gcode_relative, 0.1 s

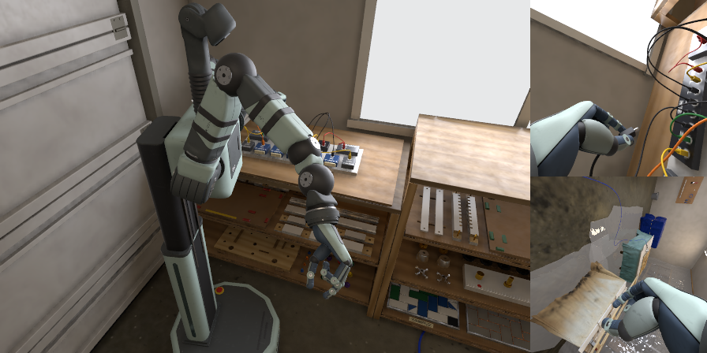R 398 -481 451, -40 -66 -64, 90 -41 -14, 11, tips 12 22 104, 13 56 105, 5 37 62, -8 34 55. L 188 701 264, -5 39 -92, -57 -77 -30, 0, tips 15 -31 105, 13 -50 106, 5 -38 53, -8 -37 47. Base. Camera 374 -889 996, -14 80 -58, 99 15 -3

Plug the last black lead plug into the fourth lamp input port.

T1 G91 G1 X0.0 Y0.0 Z0.0 A0.0 B0.0 C0.0 S11.7
T2 G91 G1 X-0.3 Y-6.8 Z-3.6 A1.0 B2.0 C-1.9 S0.3
